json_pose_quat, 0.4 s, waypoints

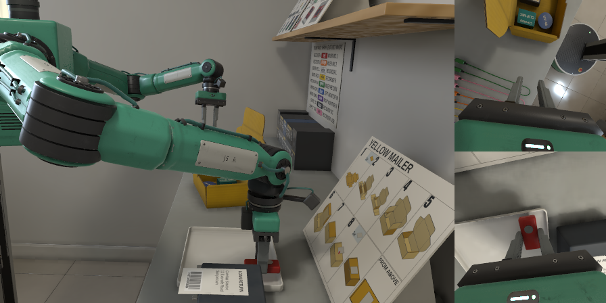R 545 -491 43, 0 0 -100, -26 -96 0, 31. L 607 255 186, -9 -26 -96, -100 1 9, 30. Base. Camera 278 -1143 457, 27 93 -25, 96 -27 3
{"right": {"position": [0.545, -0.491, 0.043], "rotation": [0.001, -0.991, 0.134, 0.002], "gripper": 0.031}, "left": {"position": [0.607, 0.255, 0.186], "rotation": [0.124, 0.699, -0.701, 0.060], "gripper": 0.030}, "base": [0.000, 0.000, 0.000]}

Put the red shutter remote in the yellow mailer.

{"right": {"position": [0.547, -0.479, 0.083], "rotation": [0.004, -0.992, 0.129, 0.000], "gripper": 0.021}, "left": {"position": [0.607, 0.256, 0.186]}}
